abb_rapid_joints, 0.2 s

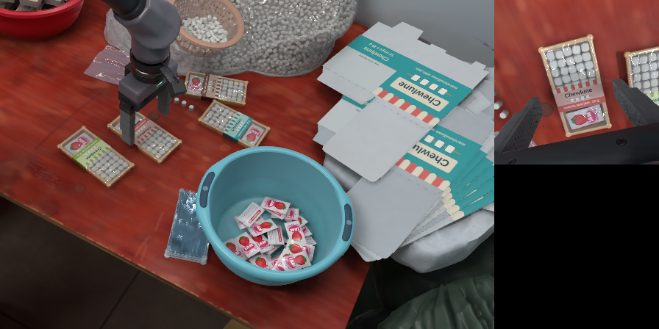R joints -13 72 69 -12 46 56, 581 127 48, 0 0 -100, -82 -57 0, 92. Torso joints 180. Camera 359 -627 1010, 32 51 -80, 93 -33 16
MoveAbsJ [-13.0,72.2,68.6,-11.9,45.8,56.2], vmax, fine, tool0;
g_MoveTo 92.0;
Set_torso [180.0];

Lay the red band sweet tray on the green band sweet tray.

MoveAbsJ [-13.0,72.7,68.3,-12.0,45.6,56.2], vmax, fine, tool0;
